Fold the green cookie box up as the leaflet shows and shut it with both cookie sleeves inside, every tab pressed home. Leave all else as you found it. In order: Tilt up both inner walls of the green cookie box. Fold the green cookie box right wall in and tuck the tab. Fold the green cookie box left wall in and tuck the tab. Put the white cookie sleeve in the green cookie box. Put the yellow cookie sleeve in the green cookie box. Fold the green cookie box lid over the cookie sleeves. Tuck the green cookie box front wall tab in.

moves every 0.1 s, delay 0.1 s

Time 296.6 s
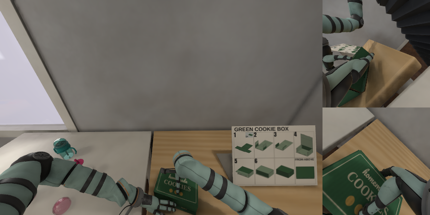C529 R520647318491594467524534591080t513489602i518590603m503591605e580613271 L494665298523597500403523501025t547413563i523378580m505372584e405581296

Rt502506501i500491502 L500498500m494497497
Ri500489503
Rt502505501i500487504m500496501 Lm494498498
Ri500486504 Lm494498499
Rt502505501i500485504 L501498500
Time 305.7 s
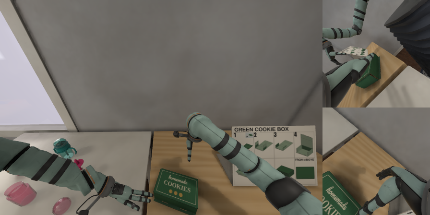C529 R534615335491594467524534591080t513489603i518589604m504589605e585593282 L469642298523597500403523500026t547413563i523378580m503371586e391549287

hold
hold
hold
hold
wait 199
done
